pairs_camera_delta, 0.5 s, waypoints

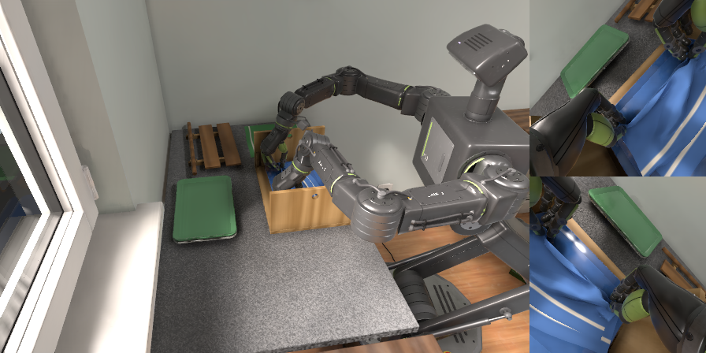R 47 -34 1266, 24 76 60, -89 42 -18, 0, tips 15 35 123, 21 48 124, 4 51 125, -13 54 122, -29 55 110. L 79 73 1116, 24 76 60, 97 -14 -21, 0, tips 16 -33 123, 22 -48 125, 3 -49 124, -13 -51 122, -28 -54 110. Base. Camera 763, -1 -81 -59

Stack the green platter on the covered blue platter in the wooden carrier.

R: position x=-33 y=-9 z=-13 rotation rx=-1.3 ry=-5.0 rz=+6.8 grip=+33 thumb thumb_x=+0 thumb_y=-12 thumb_z=+2 index index_x=+0 index_y=+22 index_z=+1 middle middle_x=+0 middle_y=+20 middle_z=+1 ring ring_x=+1 ring_y=+17 ring_z=-1 little little_x=+2 little_y=+17 little_z=-1 | L: position x=-33 y=-10 z=-13 rotation rx=-1.5 ry=-5.1 rz=+7.1 grip=+32 thumb thumb_x=-1 thumb_y=+10 thumb_z=+2 index index_x=-1 index_y=-23 index_z=+1 middle middle_x=+1 middle_y=-21 middle_z=+1 ring ring_x=+0 ring_y=-20 ring_z=+0 little little_x=+1 little_y=-20 little_z=-1 | base forward=+0 left=+0 turn_left=+0.0
